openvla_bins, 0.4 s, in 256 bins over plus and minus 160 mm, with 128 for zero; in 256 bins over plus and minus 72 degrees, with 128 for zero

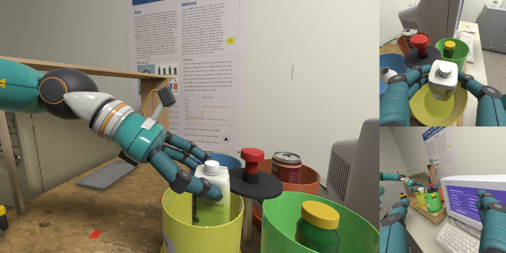R 417 12 -78, -41 -9 91, 91 6 41, 126, tips 0 -75 146, 12 74 147, -12 74 147. L 29 78 255, 85 53 6, -4 17 -98, 47, tips 0 34 145, 12 -28 147, -12 -31 147. Base. Head 33 10. Camera 302, 0 -98 -18

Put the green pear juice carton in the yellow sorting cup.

128 128 128 128 128 128 255 128 128 128 128 128 128 128 128 128 128 147 131 128 128 128 64 128 129 128 128 128 128 128 128 128 128 128 128 128 128
